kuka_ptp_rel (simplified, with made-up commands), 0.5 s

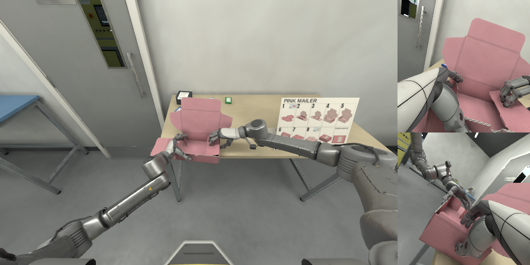R joints 49 53 -73 83 -34 35 88, 606 -101 63, 7 41 -91, 15 90 42, 47, tips 14 21 134, 25 84 135, 7 84 135, -11 82 131. L joints 12 30 -45 110 -13 -34 106, 597 56 60, 33 -76 -55, -94 -29 -17, 104, tips 8 18 128, 26 -120 130, 15 -125 128, -14 -123 127. Torso joints 816. Base. Head 0 45. Camera 133 -1 637, 71 0 -71, 0 -100 0

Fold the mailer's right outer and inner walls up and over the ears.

R: PTP_REL {A1 14.72, A2 -0.42, A3 -17.17, A4 0.51, A5 -11.01, A6 -3.84, A7 18.44}
R: GRIP(33.5)
R: SET_thumb({thumb_x 0.2, thumb_y 4.3, thumb_z -0.8})
R: SET_index({index_x 0.0, index_y -5.4, index_z 0.0})
R: SET_middle({middle_x 0.0, middle_y -3.9, middle_z 0.1})
R: SET_ring({ring_x 0.0, ring_y -1.7, ring_z 0.0})
L: PTP_REL {A1 -0.03, A2 0.00, A3 0.00, A4 0.08, A5 -0.04, A6 -0.05, A7 -0.01}
